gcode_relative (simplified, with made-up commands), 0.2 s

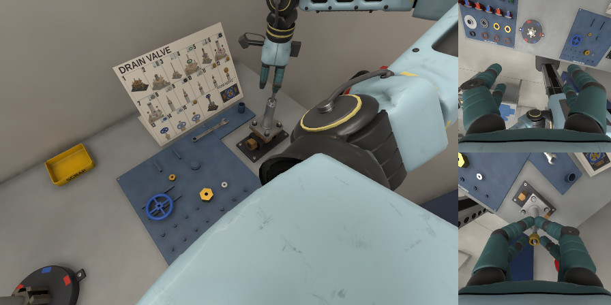R 299 -502 267, 0 0 -100, 47 -88 0, 0, tips 19 -7 131, 19 6 131, -19 15 131, -19 -17 131. L 394 239 580, 0 0 -100, 0 -100 0, 100, tips 19 58 131, 19 -58 131, -19 -58 131, -19 58 131. Base. Head -52 58. Camera 94 -56 668, 33 -42 -85, -79 -61 0

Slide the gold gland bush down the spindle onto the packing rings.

T1 G91 G1 X0.6 Y-0.2 Z-16.0
T2 G91 G1 X0.0 Y0.0 Z0.0 A0.0 B0.0 C0.0 S99.6
